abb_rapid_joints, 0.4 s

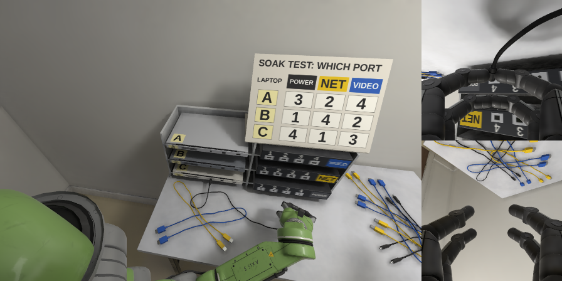R joints 47 8 47 98 72 -137 -51, 498 -520 1109, 70 -26 -66, 34 94 -1, 45, tips 18 -30 146, 18 31 146, -18 31 146, -18 -31 147. L joints -46 1 18 96 -3 -88 -30, 538 -111 878, 76 -12 -64, 15 99 0, 5, tips 19 11 131, 18 -10 130, -18 -5 129, -18 6 129. Torso joints 668. Base. Head 25 41. Camera 109 33 1522, 68 32 -66, 42 -91 0
T_ROB_R: MoveAbsJ [46.8,8.4,46.7,98.4,72.1,-136.5,-51.1], vmax, fine, tool0;
T_ROB_R: g_MoveTo 44.8;
T_ROB_R: Set_thumb [18.4,-30.2,146.4];
T_ROB_R: Set_index [18.4,30.6,146.5];
T_ROB_R: Set_middle [-18.4,30.6,146.4];
T_ROB_R: Set_ring [-18.4,-30.6,146.8];
T_ROB_L: MoveAbsJ [-46.1,1.3,18.3,96.2,-3.0,-88.2,-29.5], vmax, fine, tool0;
T_ROB_L: g_MoveTo 4.9;
T_ROB_L: Set_thumb [18.6,10.6,130.9];
T_ROB_L: Set_index [18.4,-10.3,129.9];
T_ROB_L: Set_middle [-18.4,-4.8,129.1];
T_ROB_L: Set_ring [-18.4,5.6,129.4];
Set_torso [667.6];
Set_base [0.0,0.0,0.0];
Set_head [24.8,41.3];

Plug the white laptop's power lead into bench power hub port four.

T_ROB_R: MoveAbsJ [46.8,8.3,46.8,98.5,72.1,-136.6,-51.0], vmax, fine, tool0;
T_ROB_R: g_MoveTo 44.7;
T_ROB_R: Set_thumb [18.4,-29.8,146.7];
T_ROB_R: Set_index [18.4,30.4,146.5];
T_ROB_R: Set_middle [-18.4,30.8,146.2];
T_ROB_R: Set_ring [-18.4,-30.2,147.2];
T_ROB_L: MoveAbsJ [-52.9,19.1,13.6,73.8,-14.2,-100.5,3.2], vmax, fine, tool0;
T_ROB_L: g_MoveTo 0.0;
T_ROB_L: Set_thumb [18.3,-3.4,122.1];
T_ROB_L: Set_index [18.4,9.7,116.9];
T_ROB_L: Set_middle [-18.4,13.2,117.0];
T_ROB_L: Set_ring [-18.4,-13.4,116.4];
